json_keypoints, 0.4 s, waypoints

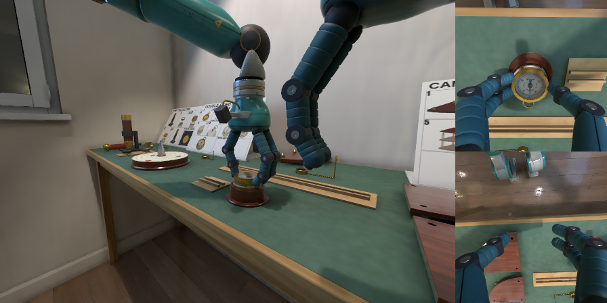R 319 26 133, 0 0 -100, 15 99 0, 63, tips 0 -40 145, 12 39 146, -12 39 147. L 467 201 51, 0 0 -100, 20 98 0, 47, tips 0 32 145, 12 -32 146, -12 -32 146. Base. Camera 169 51 153, 82 54 -17, 55 -83 0
{"right": {"points": [319.1, 25.7, 253.1, 312.7, -14.9, 133.1, 325.5, 66.7, 133.2], "thumb": [0.0, -40.5, 145.4], "index": [11.5, 38.9, 146.3], "middle": [-11.5, 39.4, 146.6]}, "left": {"points": [467.3, 200.9, 171.4, 473.9, 234.1, 51.6, 460.6, 168.7, 51.3], "thumb": [0.0, 31.9, 145.3], "index": [11.5, -31.8, 146.3], "middle": [-11.5, -32.0, 146.3]}, "base": [0.0, 0.0, 0.000]}

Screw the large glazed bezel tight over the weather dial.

{"right": {"points": [319.2, 25.9, 253.0, 312.7, -15.2, 133.0, 325.6, 67.2, 133.1], "thumb": [0.0, -41.0, 145.3], "index": [11.5, 39.8, 146.3], "middle": [-11.5, 39.7, 146.6]}, "left": {"points": [467.3, 201.1, 170.9, 490.6, 213.6, 51.0, 444.5, 189.3, 50.8], "thumb": [0.0, 20.9, 142.6], "index": [11.5, -22.5, 144.4], "middle": [-11.5, -22.7, 144.5]}}
